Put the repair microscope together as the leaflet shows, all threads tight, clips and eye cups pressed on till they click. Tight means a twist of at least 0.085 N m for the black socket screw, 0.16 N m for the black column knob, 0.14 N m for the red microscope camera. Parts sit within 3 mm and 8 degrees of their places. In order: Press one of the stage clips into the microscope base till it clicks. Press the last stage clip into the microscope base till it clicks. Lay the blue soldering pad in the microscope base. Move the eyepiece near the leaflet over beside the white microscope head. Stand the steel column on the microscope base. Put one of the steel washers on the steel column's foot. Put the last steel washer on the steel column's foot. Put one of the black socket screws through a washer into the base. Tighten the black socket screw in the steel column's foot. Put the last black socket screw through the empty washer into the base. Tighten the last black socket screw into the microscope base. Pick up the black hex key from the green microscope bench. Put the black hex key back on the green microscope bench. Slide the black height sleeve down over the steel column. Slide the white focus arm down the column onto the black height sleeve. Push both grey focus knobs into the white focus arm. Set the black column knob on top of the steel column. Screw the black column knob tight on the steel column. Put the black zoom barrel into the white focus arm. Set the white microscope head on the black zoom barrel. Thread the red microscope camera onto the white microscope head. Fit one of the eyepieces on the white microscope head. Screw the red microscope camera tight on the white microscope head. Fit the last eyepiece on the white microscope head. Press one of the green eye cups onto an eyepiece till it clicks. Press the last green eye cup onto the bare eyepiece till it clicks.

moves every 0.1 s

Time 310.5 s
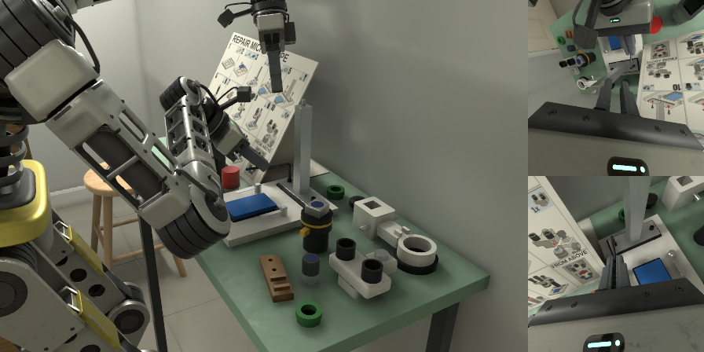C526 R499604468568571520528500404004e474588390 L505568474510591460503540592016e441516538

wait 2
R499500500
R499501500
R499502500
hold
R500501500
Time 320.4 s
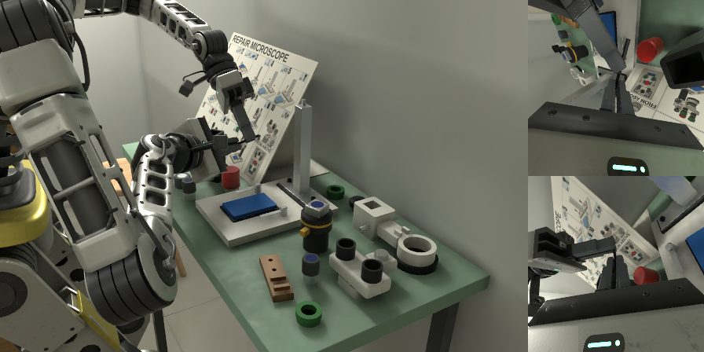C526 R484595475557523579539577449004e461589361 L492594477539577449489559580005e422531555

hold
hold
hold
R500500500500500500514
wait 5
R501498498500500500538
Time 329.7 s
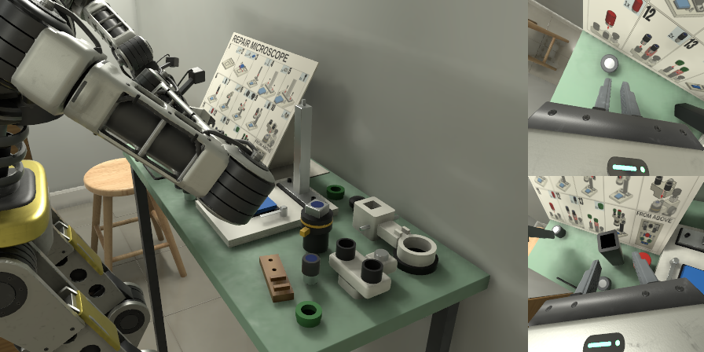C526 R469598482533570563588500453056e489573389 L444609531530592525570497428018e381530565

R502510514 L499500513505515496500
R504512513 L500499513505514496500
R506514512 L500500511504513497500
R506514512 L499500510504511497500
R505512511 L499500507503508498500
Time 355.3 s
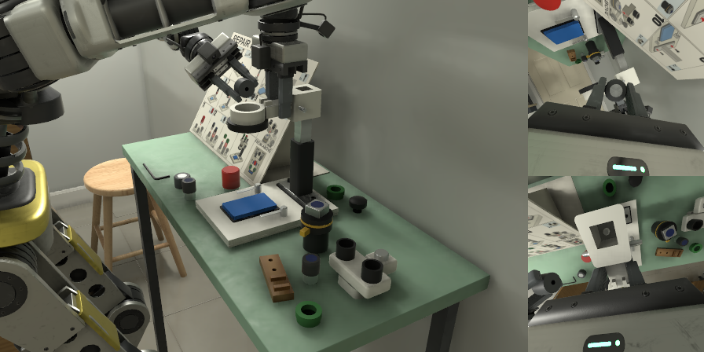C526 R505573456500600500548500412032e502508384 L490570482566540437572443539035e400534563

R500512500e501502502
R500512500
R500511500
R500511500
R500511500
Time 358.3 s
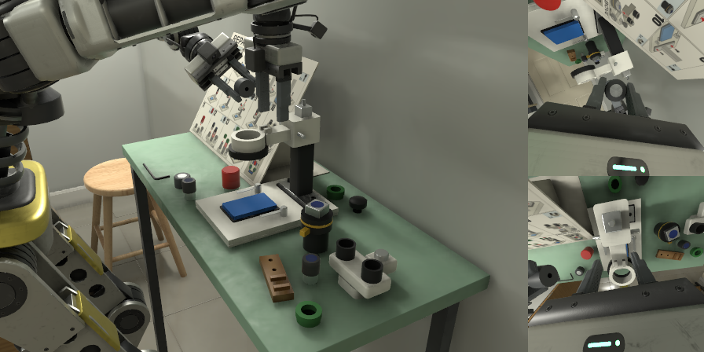C526 R502573456502600503556501417052e502508383 L490570482566540437572443539035e400534563

R479496504506485498500
R479497504506484498500
R479497504506484498500
R478498503506484498500
R478498504506484498500
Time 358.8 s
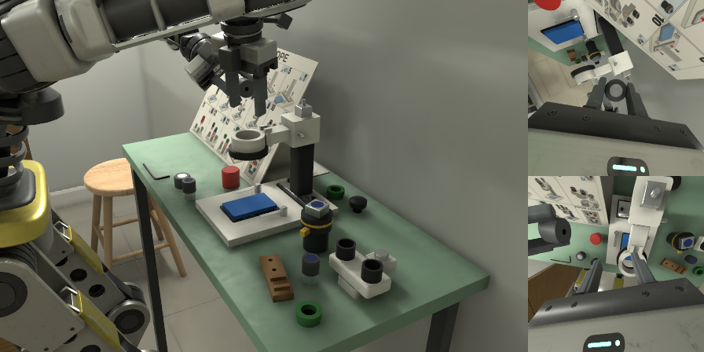C526 R491571458503599514576507435052e502508380 L490570482566540437572443539035e400534563

R479499505506484499500
R480502505506485499500e500500498
R480504505506485498500e501501500
R480507507506484498500e502505502
R480511508506484498500
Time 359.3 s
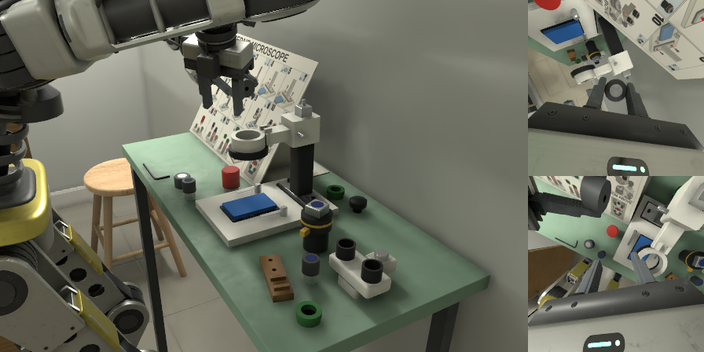C526 R479573461501596527593509464052e502509379 L490570482566540437572443539035e400534563

R482515509506484498500
R483517509506484498500
R484518509506485498500
R484517510506485498500
R484517511506484498500
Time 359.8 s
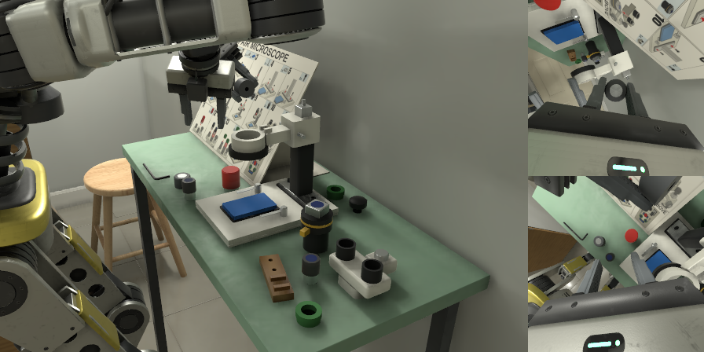C526 R469582467495593537600508494052e504516383 L490570482566540437572443539035e400534563

R484518510506484499500
R484518510506485499500
R484519510506485498500
R485522510505487498500
R487524509504489499500e500516513
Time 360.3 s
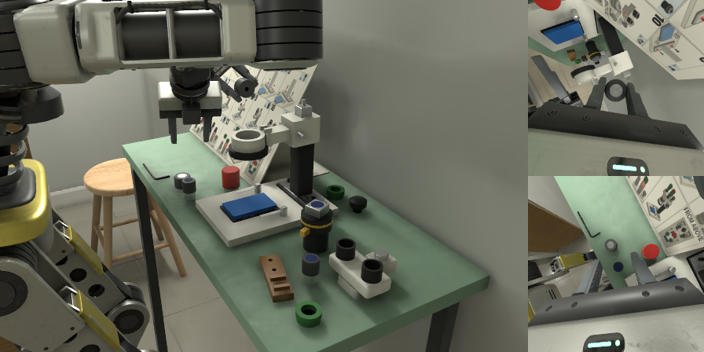C526 R461591472487589543598504521052e505526389 L490570482566540437572443539035e400534563

R489527509504492499500e499516512
R491528510503494499500e499520513
R492527509502495499500e498521512
R494524507502496499500e498518509
R496517505502497500500
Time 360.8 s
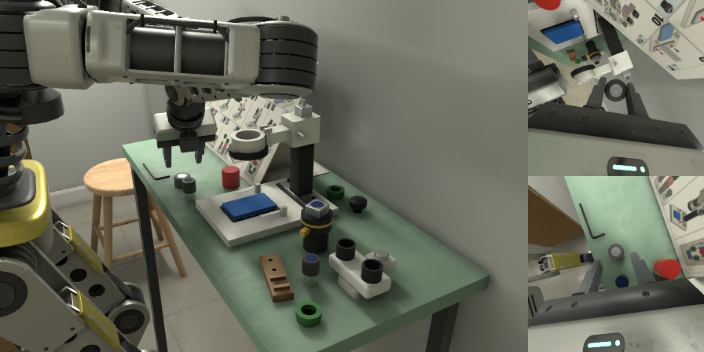C526 R456607477482587546594500535052e504535395 L490570482566540437572443539035e400534563

R498510503501498500500
R498504501
hold
hold
hold
R500502501
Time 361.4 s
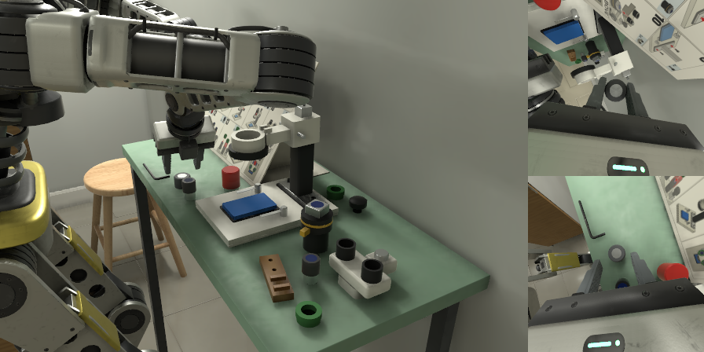C526 R455609478481586547593500537052e504538396 L490570482566540437572443539035e400534563

R500504502
R499508504
R498511506499500500500
R498512507
R498512507
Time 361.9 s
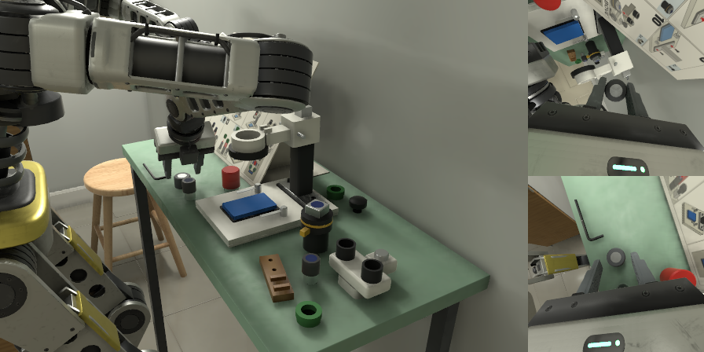C526 R454614481481587546593500537052e503541400 L490570482566540437572443539035e400534563

R498512507
R498512506
R498509505
R498505503
hold
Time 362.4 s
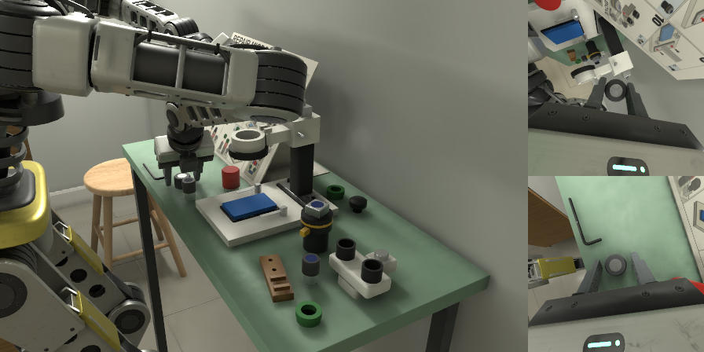C526 R453619483482587546593500537052e501545403 L490570482566540437572443539035e400534563

R500501500
hold
hold
R500500500500500500460
R500500500500500500460
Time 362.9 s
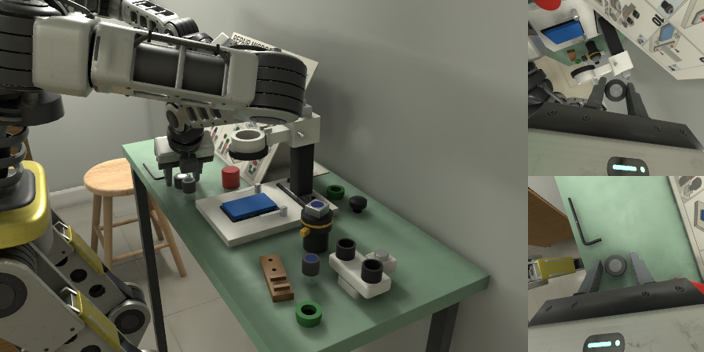C526 R453620483482587546593500537036e501545403 L490570482566540437572443539035e400534563

R500500500500500500464
hold
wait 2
R500497500
R500493499
R500487499
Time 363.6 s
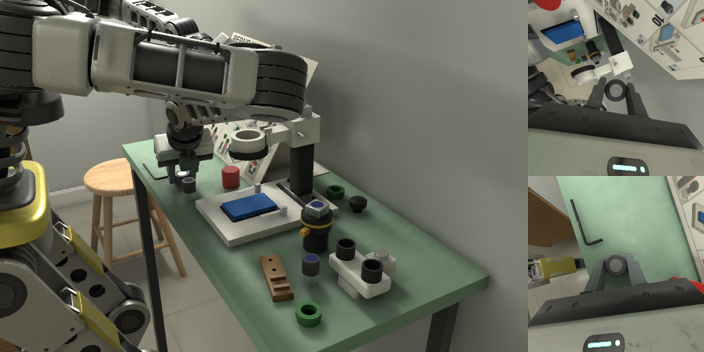C526 R453618483482587546593500537035e502544402 L490570482566540437572443539035e400534563

R500482498
R500476496
R501471495500501501500
R503470491499503503500e504477489
R505472487498504505500
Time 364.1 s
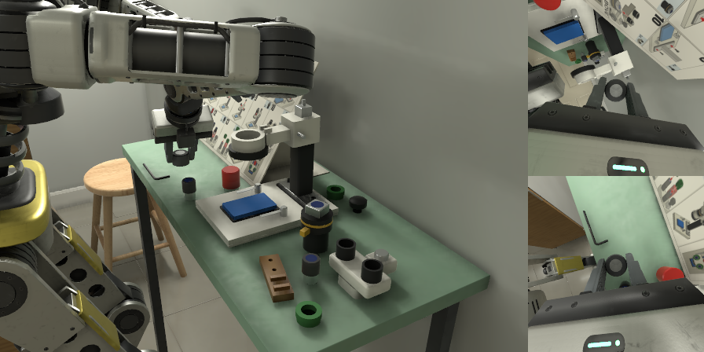C526 R454603480481587546594503534035e504535399 L490569482566540437572443539035e400534563

R507474483498507507500
R508476480498509509500
R509477479497509510500
R509478479497509510500
R510479481497510510500
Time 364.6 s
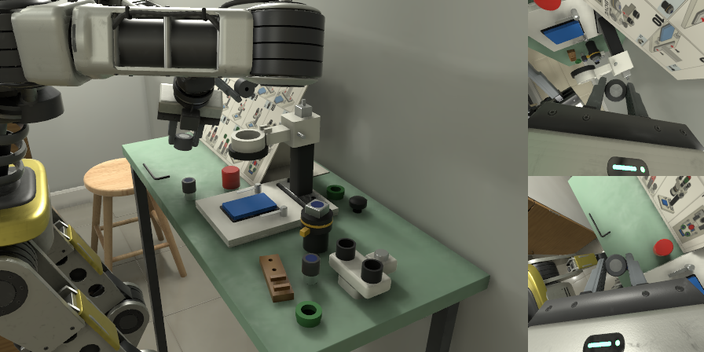C526 R459590469474585546596521517035e505528382 L490570482566540437572443539035e400533563

R511480483497511510500
R512481486497511510500
R512483488496511511500
R513484491496511511500
R514485493497511511500
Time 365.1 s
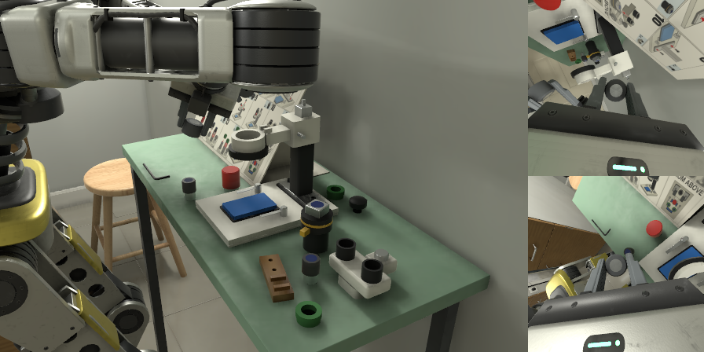C526 R465580462467582547591540495035e502525368 L490570482566540437572443539035e400533563

R514485493497511511500
R514486493497511512500
R514485493497512512500
R514486493496512511500
R514485493496511511500e495495487
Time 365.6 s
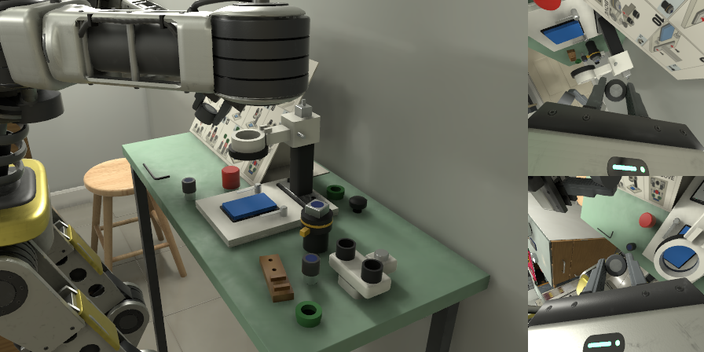C526 R473572458460577550577558473035e499524359 L490570482566540437572443539035e400533563

R514486493497511511500
R514487492497512511500
R514489492496512511500
R515490493497511511500
R515493493497511511500
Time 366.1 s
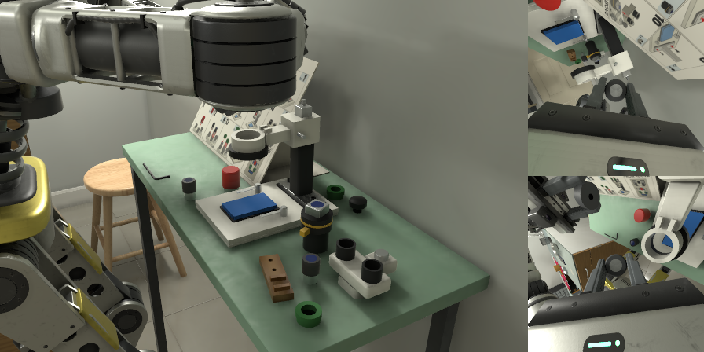C526 R481566454456571555556570455035e496523353 L490570482566540437572443539035e400533563

R516496493497512512500
R516498493497511511500
R516500493496511511500
R516501493496512511500
R516501492497512511500
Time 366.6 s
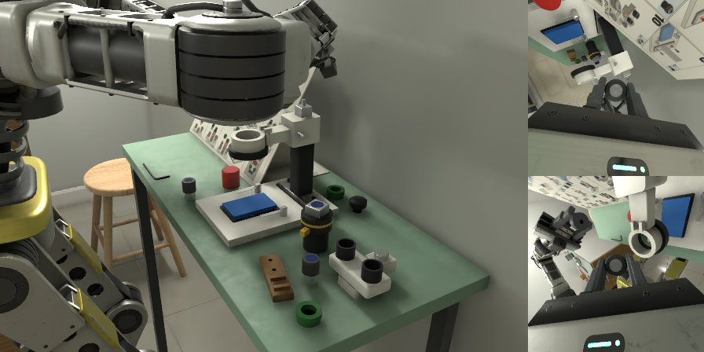C526 R490565450454565561528576441035e493525348 L490570482566540437572443539035e400533563

R516501492497511511500
R516501493497511511500
R516501493496512512500
R516501492496512511500
R516501492497511511500
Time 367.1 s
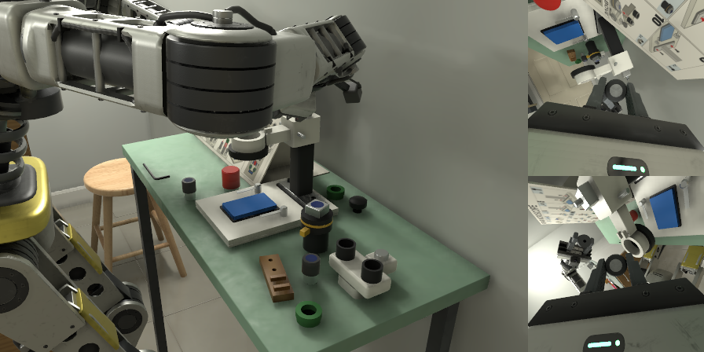C526 R499566446455559567498574433035e491526345 L490570482566540437572443539035e400533563

R516501493497511511500
R515501493497512511500
R514503494497512511500
R515504495497512511500
R514505495496511511500 L501501499
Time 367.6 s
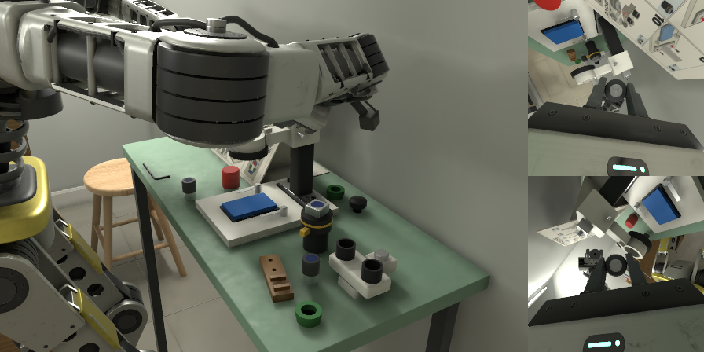C526 R507567442458554573468567433035e489528343 L490570482566540437572443539035e400533563

R514507495496511511500 L503503498
R513508496497512511500 L505506497500500501500
R513509497497512511500e501500500 L508508497
R513509498497512512500 L510509496500500501500
R513509498497512511500 L511509495
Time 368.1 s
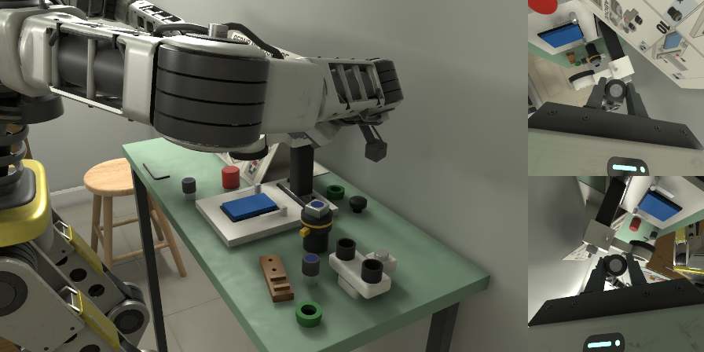C526 R514572440464550579440552440035e489529343 L494574480566541437573444539035e404536562

R513510497497511511500 L512510495500499501500
R512510497497511511500e500508501 L511511495499499502500
R512509498496512511500e499510499 L511511495
R512509498496512511500e499509499 L511511495500500501500e514503495
R508510504498509509500 L511510494500500501500e514503494
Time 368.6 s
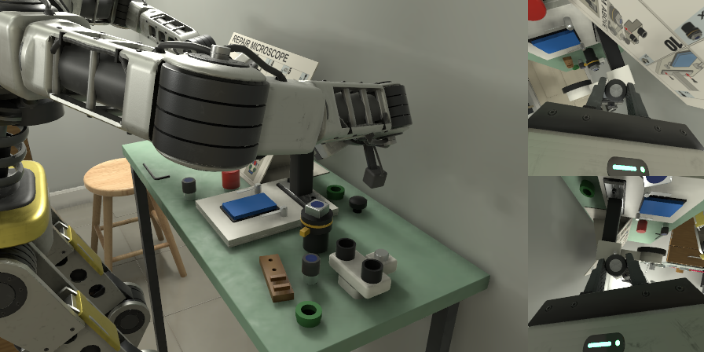C526 R521577439471548583419534452035e489533342 L501579477565542437574446540035e412540559

R502512511499506506500e503508505 L511508492500500501500
R497513514e504511507 L509509492
R495510515e504509507 L508506493
R496507511 L505504495
R497505507 L503504497
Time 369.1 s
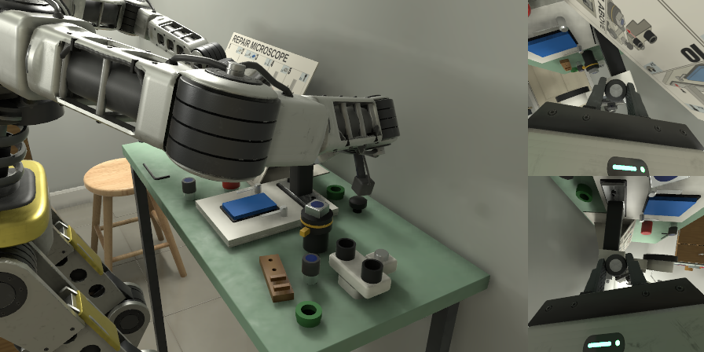C526 R519582446472547583416531455035e491537346 L505583473565543437575447540035e417543556

R498502504
hold
hold
hold
R500500500 L501500498
R499500502499500500500 L502500497499500500500
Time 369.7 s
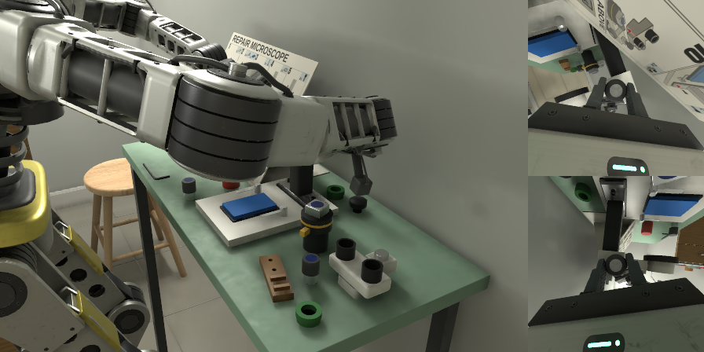C526 R519583447472548583417531454035e491537346 L505583473565543437574447540035e418544555

R498501503 L503500496
R498501503 L503500496
L502500498500500499500
hold
hold
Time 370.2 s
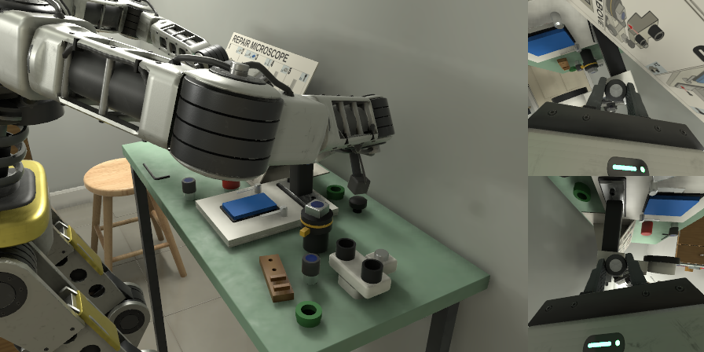C526 R518583448472548583417531454035e491537347 L506583472565542437574447541035e419545554

hold
L500500499
R500499501 L501500499
R499499503 L502500497
R498500505 L502500496
L501500497
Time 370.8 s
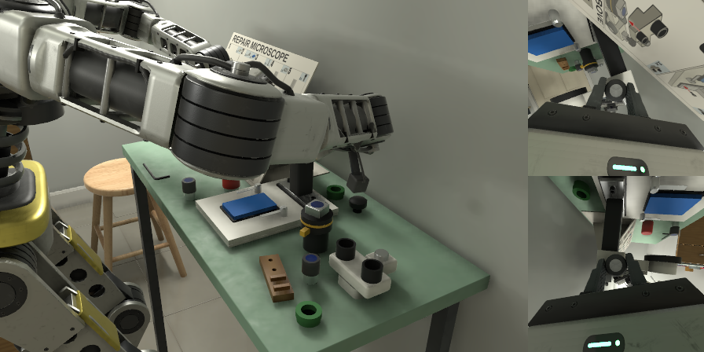C526 R518583449472548583417531454035e492537347 L507583470565542437574447541035e419546554

R499500501
hold
hold
R499500502 L501500498
R498500504 L503500496
R497500505 L503500495
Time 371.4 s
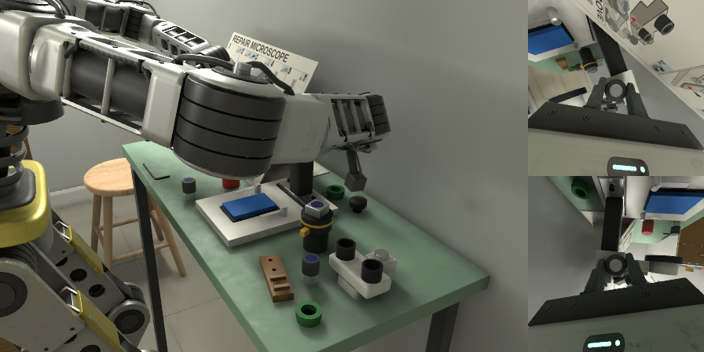C526 R517583450472548583417531454035e492537348 L507583469565542437574447541035e420547553

R497500504 L502500496
R497500504 L502500496
R498500504 L502500496
R499500503
L501500499
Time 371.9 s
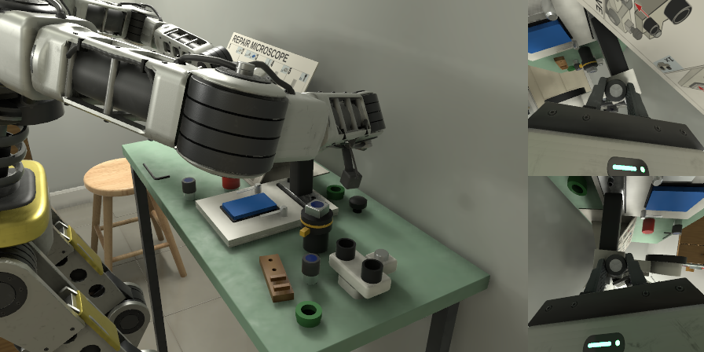C526 R516583452472548583417531454035e492537349 L508583467565542437574447541035e422549552

hold
L500500500
hold
R499500501 L500500499
R499500502 L501500498
R499499502 L501500498
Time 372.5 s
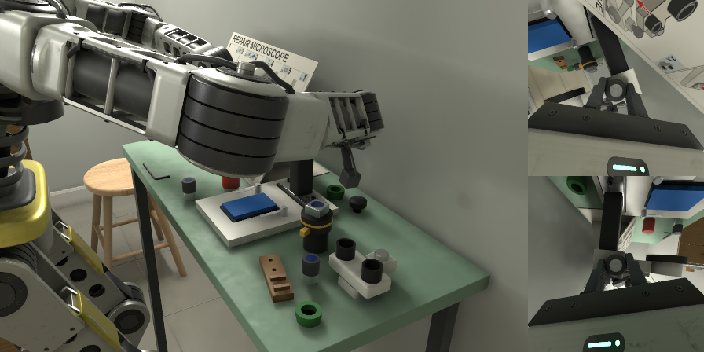C526 R516583453472548583417531454035e493537349 L509583467565542437574447541035e422549551

R499499502 L501500498
R498499503 L502500497
R498500504 L502500496
hold
R498500504500500500500
hold
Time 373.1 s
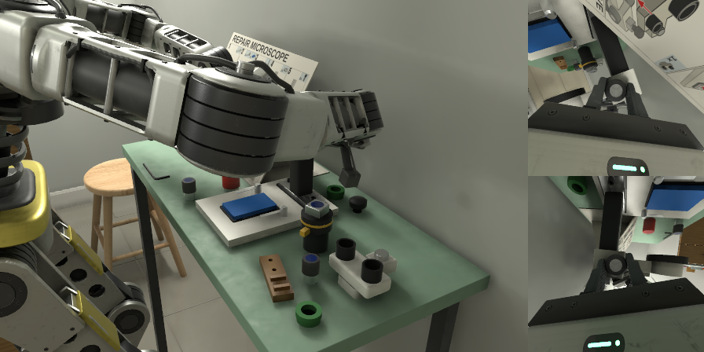C526 R516583453473549583416531455035e493537349 L509583467565542437574447541035e422549551

hold
R498500503 L502500497
R499500502 L501500498
R499500501 L500500499
R500500500
R500500499 L499500501
R501500498
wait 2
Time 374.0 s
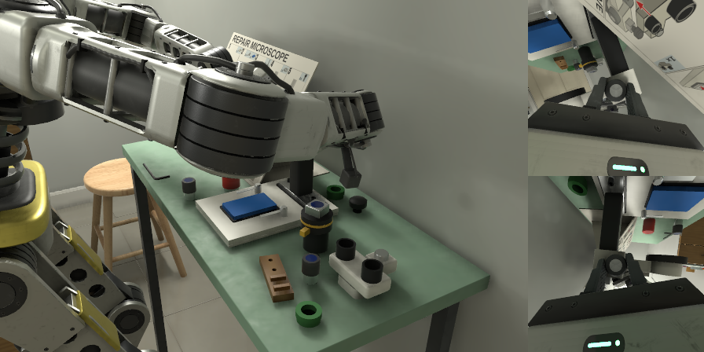C526 R516583452473548583416531454035e492537349 L509583467565542437574447541035e422549552

hold
R499500501 L500500499
R498499503 L501500498
R498499504 L501500497
R498499504 L502500497
R497500506 L502500496
R496500507 L503500495
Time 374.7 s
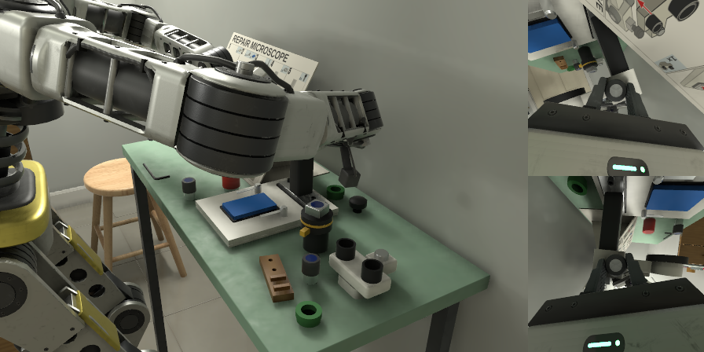C526 R516583453473549583416531455035e492537349 L509583467565542437574447541035e422549551

R496500508
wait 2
R497500506 L502500496
R497500504 L501500497
R498500503 L501500498
R499500501 L500500500
R500500500 L500500501
R501500499 L499500502
R501500498
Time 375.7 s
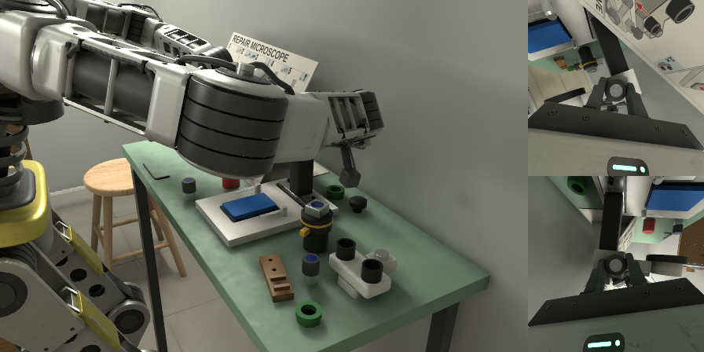C526 R516583452473549583416531454035e492537349 L508583467565542437574447541035e422549552

hold
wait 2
R500500501 L500500499
hold
R499500502 L501500498
L501500498
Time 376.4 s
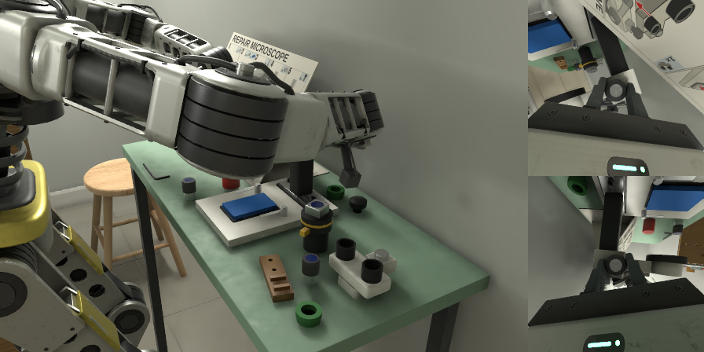C526 R516583453473549583416531455035e492537349 L509583467565542437574447541035e422549551

hold
hold
R499500501500500500515 L500500499500500500515
hold
hold
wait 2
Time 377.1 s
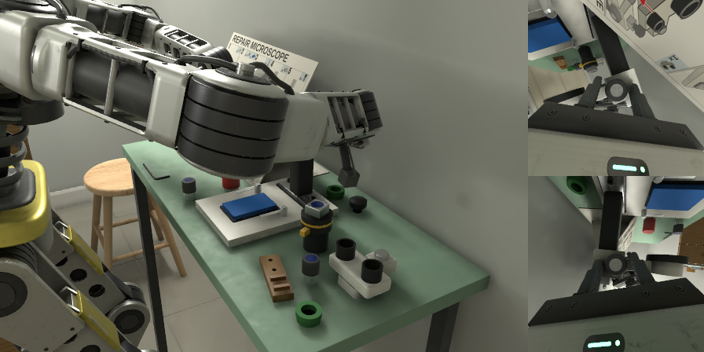C526 R515583453473549583416531455050e493537349 L509583466565542437574447541050e422550551

hold
R502499497 L499499502
R503498493 L497499504
R506496486 L494498507
R508494481 L491496510e491489508
R509496482500496498500 L489495513
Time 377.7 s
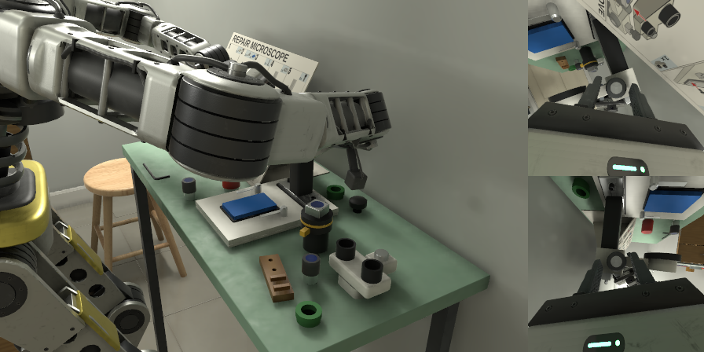C526 R518581447473549583416531455050e491536346 L506582469565542437574447541050e419547554

R509499487499493495500 L488495514
R508502493497490493500 L487492512
R507503496497487491500 L486490510
R506505498497486490500 L486489509501500499500
R506505498496486490500 L485489508
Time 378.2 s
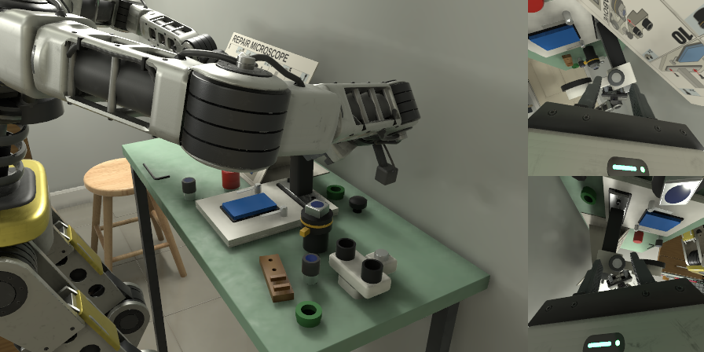C526 R522582443464556575432539438050e494536350 L499578476565542437574446541050e411542559

R507505498496486491500e509495516 L485487507
R507505498497487491500e509494516 L485487507500500499500
R507505498497487490500 L485488507
R507505497497486490500 L485488507
R508505497496486491500 L485488507501500499500
